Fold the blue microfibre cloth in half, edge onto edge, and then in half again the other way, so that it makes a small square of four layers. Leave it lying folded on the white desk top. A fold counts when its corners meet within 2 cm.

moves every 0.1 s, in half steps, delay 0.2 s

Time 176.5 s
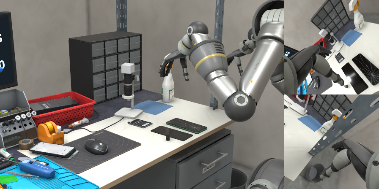C517 R599602670500600500426500568081t513490603i518589604m503590605r489590602l476588586e663620646 L531589605500600500574500433081t513510603i518411604m503411605r489410602l476412586e574594533

hold
R500492500e501496519 L500492500e500488493
R500474500501500502500e504480529 L502474499501500502500e498464484
R502456499502500503500e507462524 L503454498502500503500e498442477
R503448498e505452521 L503448498e496432476
R502450499e502450513 L500450500e493430480
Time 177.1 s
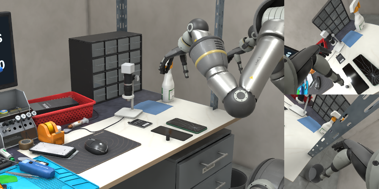C517 R598598670499600501426499568081t513490603i518589604m503590605r489590602l476588586e663618649 L531584605499600501574501432081t513510603i518411604m503411605r489410602l476412586e574590532

R498458501499500498500e505450514 L498460501499500498500e495434482
R498472501498500497500e518452529 L498472501499500498500e501440484
Re525464522 L498490501499500498500e504454485
R500502503 L498500501499500498500
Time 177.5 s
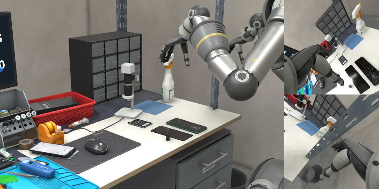C517 R599587670499600501426499568081t513490603i518589604m503590605r489590602l476588586e664607653 L532574605499600501574501432081t513510603i518411604m503411605r489410602l476412586e572575527

R498504501 L498504501
hold
R500496500500500500500
hold
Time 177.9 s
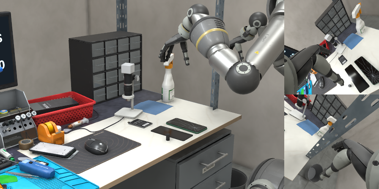C517 R598587670500600500426500568081t513490603i518589604m503590605r489590602l476588586e668603656 L531574605500600500574500433081t513510603i518411604m503411605r489410602l476412586e573569525

L504508509
L508522526
L514536544500498500500t500499500i500501500m500501500r500501500l500501500
L520550559t500499500l500501500
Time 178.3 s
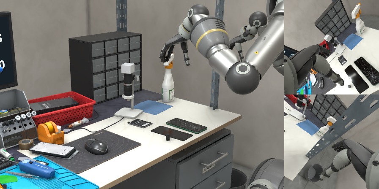C517 R599587670500600500426500568081t513490603i518589604m503590605r489590602l476588586e667603656 L532575607500600500574500432081t513510603i518411604m503411605r489410602l476412586e573570526

L523560567500498500500t500497501i500501501r500502500l500501500
L525562570500496500500i500501501m500503500r500503500l500501501
L526562572t500499500m500502500r500501500l500500501
L526562572501498502500t500499500m500502500r500501500l500501501
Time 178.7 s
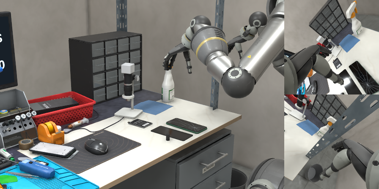C517 R598587670500600500426500568081t513490603i518589604m503590605r489590602l476588586e667603656 L536587620500600500575500434081t513509604i518412604m503411605r489412602l477413586e572575533

L522564573
L515564573500498500500i500501500m500501500r500501500
L503562574500496500500
L490560576m500501500r500501500l500501500
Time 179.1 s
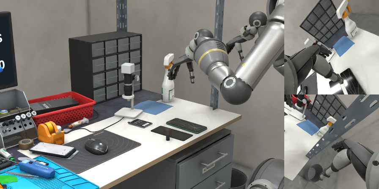C517 R599587670500600500426500568081t513490603i518589604m503590605r489590602l476588586e667603656 L541601636500600500576500435081t513507604i518413605m503414605r490413602l477414587e574585546

L474558574500498500500
L461554569t500499500i500501500m500501500r500501500l500501500
L448548566503498500500
L439544563503498500500
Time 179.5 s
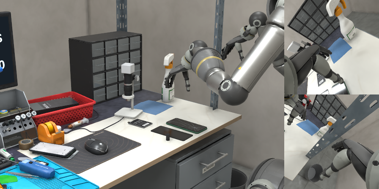C517 R599587670500600500426500568081t513490603i518589604m503590605r489590602l476588586e667603656 L537614652500600499577499437080t513507604i518415605m503414605r490414602l477415587e576591562

L435542560500498500500
L434542559t500499500m500501500r500501500l500500501
L435540558501498502500t500500501
L438538554
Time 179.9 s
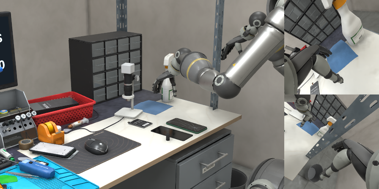C517 R599587670500600500426500568081t513490603i518589604m503590605r489590602l476588586e667603656 L524624666501600499578499438078t513506604i518416605m503415605r490415602l477416587e574590577

L448532544501498502500
L461522532
L478512518
hold
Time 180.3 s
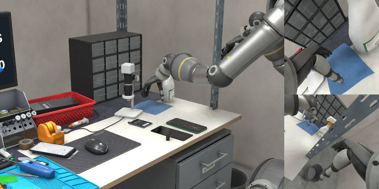C517 R598587670500600500426500568081t513490603i518589604m503590605r489590602l476588586e667603656 L512632677500600499579500439078t513506604i518416605m503416605r490415602l477416588e571584593

L497500500
hold
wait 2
L500512500
L501526502
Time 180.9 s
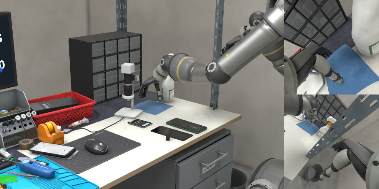C517 R599587670500600500426500568081t513490603i518589604m503590605r489590602l476588586e667603656 L510633678500600500579500439078t513506605i518416605m503416605r490415602l477416588e570582597

L502532503
L500532503
L498528501
L501524502
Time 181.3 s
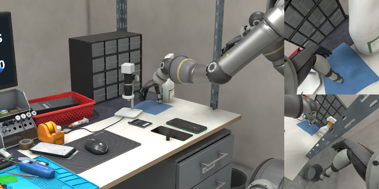C517 R599587670500600500426500568081t513490603i518589604m503590605r489590602l476588586e667603656 L510637679500600500579500439078t513506605i518416605m503416605r490415602l477416588e571583599

L501514502
hold
Lm500499500
hold
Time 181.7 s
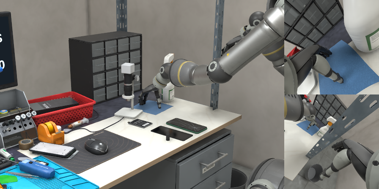C517 R599587670500600500426500568081t513490603i518589604m503590605r489590602l476588586e667603656 L510642679499600500579501439078t513506605i518416605m503416605r490415602l477416588e572582601

R500500500 L505504497m500499501
L520504483
L538504471499504498500
L552504459499506498500
L560504453499506498500m501502500
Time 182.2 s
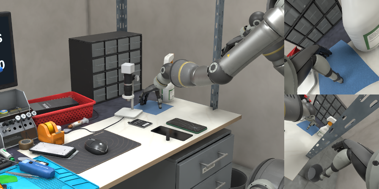C517 R599587670500600500426500568081t513490603i518589604m503590605r489590602l476588586e667603656 L512642678499600500579501439079t513506605i518416605m503413605r490415602l477416588e573584598

L565504457499506498500m501503500e519528430
L571504465499506498500
L574502473m500503501
L573502475499504498500
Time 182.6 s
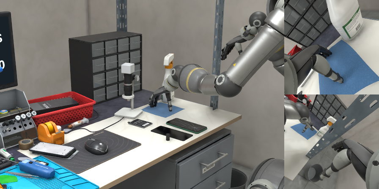C517 R599587670500600500426500568081t513490603i518589604m503590605r489590602l476588586e667603656 L524642669499600500576501435079t513506605i518416605m504414605r490415602l477416588e577591583

L570504468
L565504457m500503500
L563504451
L562504449
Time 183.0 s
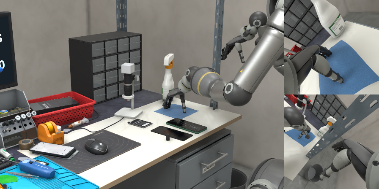C517 R599587670500600500426500568081t513490603i518589604m503590605r489590602l476588586e667603655 L540642664499600500574501433079t513506605i518416605m503414605r490415602l477416588e584596573

L559502449
L558502447
L558502447e527500442
L558502447e527496442
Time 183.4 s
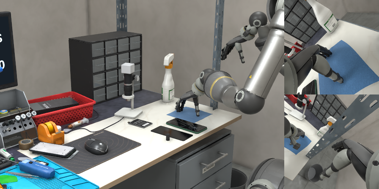C517 R599587670500600500426500568081t513490603i518589604m503590605r489590602l476588586e667603656 L553642653499600500574501433078t513506605i518416605m504416605r490415602l477416588e591599561

L558502447m500501500e530494442
L558502447e531492444
L549502455
L536502467m500500501
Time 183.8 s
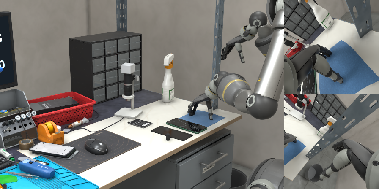C517 R599587670500600500426500568081t513490603i518589604m503590605r489590602l476588586e667603656 L565642642499600500574501433078t513506605i518416605m504416605r490415602l477416588e598598548

L519502482
L507502493
hold
hold
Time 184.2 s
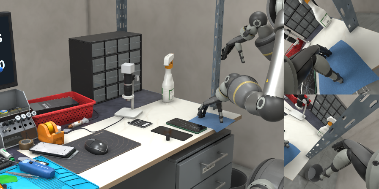C517 R599587670500600500426500568081t513490603i518589604m503590605r489590602l476588586e667603656 L573642635499600500574501433079t513506605i518416605m503414605r490415602l477416588e602597540

Lm500503500
L502494496501500502500t500497500i500504500r500504500l500501500
L507480493507500507500t500495500i500506500m500506500r500505500l500504502
L512472486516500516500t500492500i500508500m500508500r500508500l500506503
L521474481521500522500t500491500i500509500m500510500r500509500l500506503
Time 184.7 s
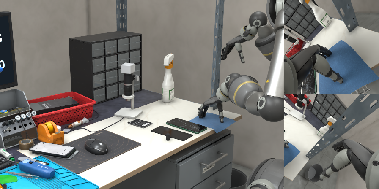C517 R599587670500600500426500568081t513490603i518589604m503590605r489590602l476588586e667603656 L573641635499600501574501433077t513505605i518417605m504416606r490416602l477416588e603597540

L526484474524498527500t500490500i500510500m500511500r500510500l500507502
L528494473527498528500t500491500i500505500m500505500r500505500l500506502
L529502472527500528500t500497500i500505500m500505500r500505500l500506501
L531504471525500529500t500497500i500504500m500505500r500505500l500505500e596478467
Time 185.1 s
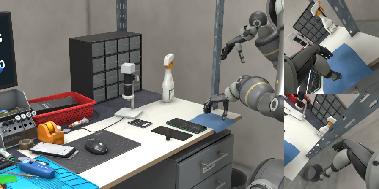C517 R599587670500600500426500568081t513490603i518589604m503590605r489590602l476588586e667603656 L577636631483597515572522435056t513495605i518428605m504427606r490427602l477423591e612594530

L529504472524500527500t500497500i500505500m500505500r500505500e601478480
L524504476522500524500i500504500m500505500r500504500l500503500e601482495
L521506478518500522500t500496500i500503500r500503500l500504500e574484497
L521510478519500523500t500496500i500503500m500503500r500503500l500504500e512486486
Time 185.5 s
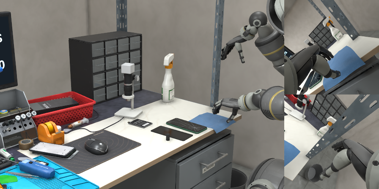C517 R599587670500600500426500568081t513490603i518589604m503590605r489590602l476588586e667602655 L583636626464587533565549442044t513490605i517433605m504433606r490433602l477431592e633589523

L521510478523500526500t500496500i500503500m500503500r500503500l500504500e461492479
L516514484527500528500t500495499m500502499e441504490
L510524490528500529500t500500499i500501500m500501500r500501500l499500500e446518511
L504528499524502527500t500499500m500501500l499501500e460526526
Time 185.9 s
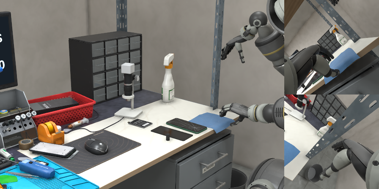C517 R599587670500600500426500568081t513490603i518589604m503590605r489590602l476588586e667603656 L587638621450574545555567450036t513486605i517437605m504437606r490436602l477435592e638586520

L496528505521502522500e471528535
L485522513515500514500l500501500
L478512521
L483504517
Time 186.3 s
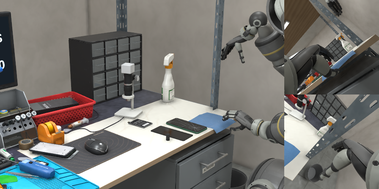C517 R599587670500600500426500568081t513490603i518589604m503590605r489590602l476588586e667603656 L588643620437553557539585464033t513484604i517438605m504438605r490437602l477436592e628591525

L493502507
hold
hold
L497498502t500499500m500501500r500501500
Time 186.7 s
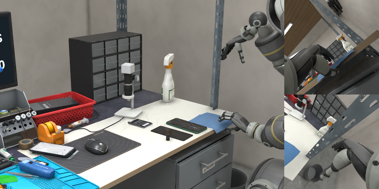C517 R599587670500600500426500568081t513490603i518589604m503590605r489590602l476588586e667603656 L585644624436550558537587467033t513483605i517438605m504439605r490437602l477436592e626594529

L493498505t500497500i500501500r500504500l500503500
L495496503t500492499i500504500m500502500l500504500
L500496500t500497500i500503500m500503500r500502500l500502500
L502496499t500496500i500505500m500505500r500504500l500504500
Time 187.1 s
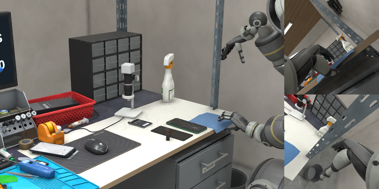C517 R599587670500600500426500568081t513490603i518589604m503590605r489590602l476588586e667603656 L584644624436550558537586466031t513483605i517438605m504439605r490439602l477437592e626594529

L503496498t500499500i500501500m500501500r500505500l500505500
L504496495t500494498i500503499m500501499r500506500l500506500
L505496494t500498500i500502500m500503500r500501500l500501500
L505498497t499497500i500504500m500505500r500502500l500502500
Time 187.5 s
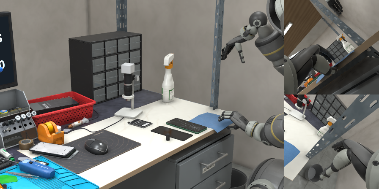C517 R599587670500600500426500568081t513490603i518589604m503590605r489590602l476588586e667603656 L584643624436550558537586466022t513478604i517443605m504443605r490444602l477442592e626593528

L503500498
Lt500499500i500501500m499500500r500504500l500504500
Lt501494498i500503499m500501499r500505500l500505500
Lt500499500i500502500m500503500r500502500l500502500
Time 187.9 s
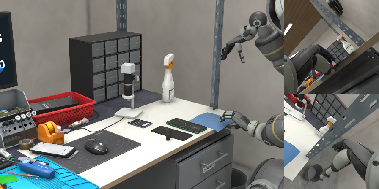C517 R599587670500600500426500568081t513490603i518589604m503590605r489590602l476588586e667603656 L585643623436550558537586466015t512474604i517446605m504447605r490447602l477445592e626593528

Lt500498500i500504500m500505500r500503500l500503500
Lr500505500l500506500
Lt500498501i500504500m500505500
Lt500498501i500504500m500505500r500505500l500506500
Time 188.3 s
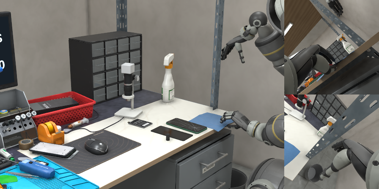C517 R599587670500600500426500568081t513490603i518589604m503590605r489590602l476588586e667603656 L585643623436550558537586466010t513472604i517449605m503449605r490450602l477449592e626593528

Lt500497500i500504500m500505500r500505500l500506500
Lt500495500i500504500m500505500r500505500l500506500
Lt500495500i500504500m500505500r500505500
Lt500496500i500504500m500505500
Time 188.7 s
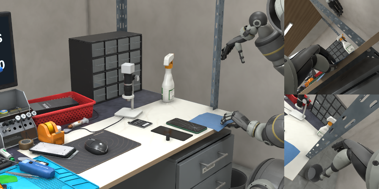C517 R599587670500600500426500568081t513490603i518589604m503590605r489590602l476588586e667603656 L585643623436550558537586466003t513470605i517453605m503455605r490457602l477456592e626593528

L498496501494500495500t500495500i500505499m500505500
L497494502489500488500t500494500i500506499
L495492503482500481500t500492499
L496490505478500476500i500503499
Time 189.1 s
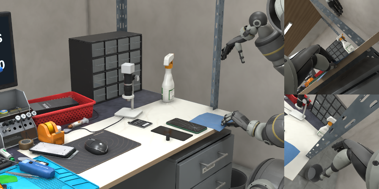C517 R599587670500600500426500568081t513490603i518589604m503590605r489590602l476588586e667603656 L585642623437552557539585465000t513467605i518456606m503460606r490461603l477460592e627592527

L496488505476500473500t500486496i499507498m501504498e557486491
L493488505474500474500t501482494i499510497m501506497e577490505
L496488505477500477500
L495490503482500481500e558498520
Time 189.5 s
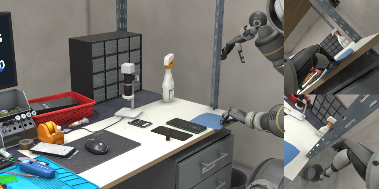C517 R598587670500600500426500568081t513490603i518589604m503590605r489590602l476588586e667602656 L584641624447571548553571453000t513466606i518456606m503460607r490461602l477461592e634589524

L493488505486500483500t501482494i498510496
L490490507483500480500
L491492509477500474500
L491494509473502472500
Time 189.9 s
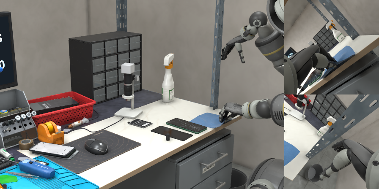C517 R599587670500600500426500568081t513490603i518589604m503590605r489590602l476588586e667602655 L583639624459584537562555444000t512465606i519458605m503461607r490461602l477461592e645589527

L494496509473502472500
L492496510473500472500
L490496510475500471500
L490496510475500471500
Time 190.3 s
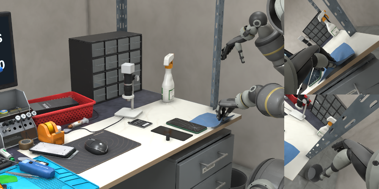C517 R599587670500600500426500568081t513490603i518589604m503590605r489590602l476588586e667602655 L582638626477595521570531436000t511465606i518458605m503460607r490462602l477461592e625591525

L488496511475500471500
L488494514476500473500
L486496515474500474500
L484498516474500474500
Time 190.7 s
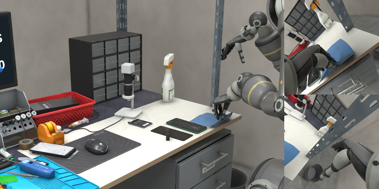C517 R599587670500600500426500568081t513490603i518589604m503590605r489590602l476588586e667602655 L580637627498600502574503433000t511465606i518458605m503460607r490462602l477461592e612595532

L481500518476500473500e450514562
L476500522476500473500e440506564
L470500526476500473500e443502572
L464502533478500476500
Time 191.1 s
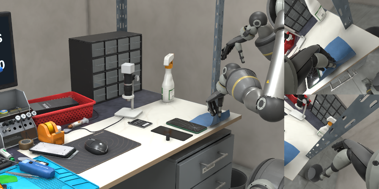C517 R599587670500600500426500568081t513490603i518589604m503590605r489590602l476588586e667603656 L578636630518597483572475435000t511465606i518458605m503460607r490462602l477461592e601598545

L462506536483500483500
L457510540489500488500
L456514541495500493500
L460514538
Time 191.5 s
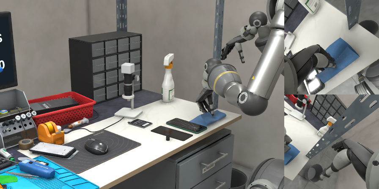C517 R599587670500600500426500568081t513490603i518589604m503590605r489590602l476588586e667603656 L571637636534588468565453441000t511465606i518458606m503460607r490462602l477461592e591599561

L469512529
L483506514
L495502503
hold
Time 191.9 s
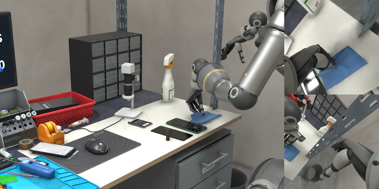C517 R599587670500600500426500568081t513490603i518589604m503590605r489590602l476588586e667603656 L562639644537586466564450442000t511465606i518457606m503460607r490462602l477461592e586597571

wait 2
Lm501506496
Lt502490496i500504498m500501497r499496500l499496500
Lt502502499i500495500m500489501r500491500l499489501
Lt501512499i500488501m500488500r499485500l500483500
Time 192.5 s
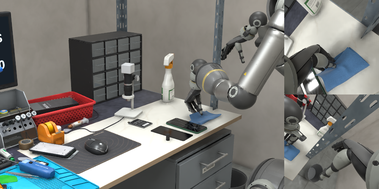C517 R599587670500600500426500568081t513490603i518589604m503590605r489590602l476588586e667603656 L562640645537587467564450441000t511465606i518457606m503459607r490461602l477460592e586597571

Lt501512499i499486501m501487499r500488500l500485500
Lt501511499i500487499m500492498l501492499
Lt500505500i500495499r501495500l500497499
Lt500501500i500499499m500499500
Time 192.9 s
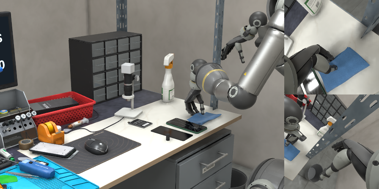C517 R599587670500600500426500568081t513490603i518589604m503590605r489590602l476588586e667603656 L562640645537587467564450441015t512475605i517447607m504447606r489448602l477444592e586597571

L498498501l500499500
L493484505t500503500i500497500m500497500r500496500l500496500
L493472507501504502500t500501500i500499500m500499500r500499500l500498500
L498474504507512507500t500504500i500496500m500496500r500496500l500496500
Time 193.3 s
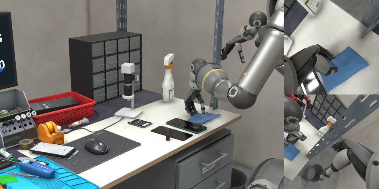C517 R599587670500600500426500568081t513490603i518589604m503590605r489590602l476588586e667603656 L561639645537587467564450442020t512477605i517444605m503444605r490444602l477442592e586597571

L503480498514520512500t500501500i500499500m500499500r500499500l500499500
L509484491518526515500t500504500i500496500m500496500r500496500l500496500
L510488490518528515500t500501500i500499500m500499500r500499500l500499500
L511492492514530510500t500504500i500496500m500496500r500496500l500496500
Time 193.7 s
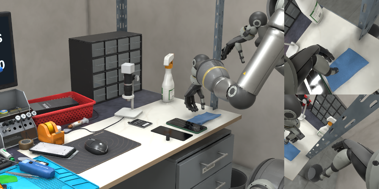C517 R599587670500600500426500568081t513490603i518589604m503590605r489590602l476588586e667603656 L561634645527591469560459431026t512480605i518441605m503441605r490441602l477439592e585597569

L508494494513532505500t500501500i500499500m500499500r500499500l500499500
L507498495511532502500t500504500i500496500m500496500r500496500l500496500
L504500495509534499500t500501500i500499500m500499500r500499500l500499500
L505500497509536499500t500504500i500496500m500496500r500496500l500497500
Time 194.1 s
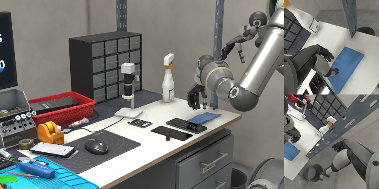C517 R599587670500600500426500568081t513490603i518589604m503590605r489590602l476588586e667603656 L562632644514596475544471415032t512483605i518438605m503438605r490438602l477436592e584595560

L504500495509534499500t501501500i500499500m500499500r500500499l500499500
L504500495509534499500t501504500i500496500m500496500r500496500l500496500
L504500495509534499500t500501500i500499500m500499500r500499500l500499500
L504500495509534499500t500504500i500496500m500496500r500496500l500496500
